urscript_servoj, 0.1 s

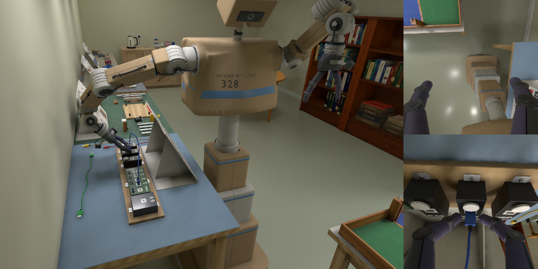R joints -32 73 -106 59 62 49 -68, -154 -473 65, -1 70 -72, -100 0 1, 29, tips 0 -23 146, 0 22 146. L joints 137 10 -112 86 -84 47 -111, 380 152 450, 0 0 -100, 0 -100 0, 126, tips 0 75 146, 0 -74 147. Torso joints 628. Base. Camera 1049 -574 705, -84 34 -43, 36 93 4
servoj([-0.5536, 1.2819, -1.8429, 1.0287, 1.0759, 0.8619, -1.1890]) # right
rq_move(197) # right
set_thumb([0.000, -0.023, 0.146]) # right
set_index([0.000, 0.022, 0.146]) # right
servoj([2.3960, 0.1829, -1.9479, 1.4963, -1.4634, 0.8158, -1.9422]) # left
rq_move(0) # left
set_thumb([0.000, 0.075, 0.146]) # left
set_index([0.000, -0.074, 0.147]) # left
set_torso([0.628])
set_base([0.000, 0.000, 0.0000])

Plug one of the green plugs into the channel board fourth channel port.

servoj([-0.5617, 1.2908, -1.8384, 1.0311, 1.0854, 0.8665, -1.1833]) # right
rq_move(193) # right
set_thumb([0.000, -0.024, 0.146]) # right
set_index([0.000, 0.023, 0.146]) # right
set_base([0.000, 0.000, 0.0002])
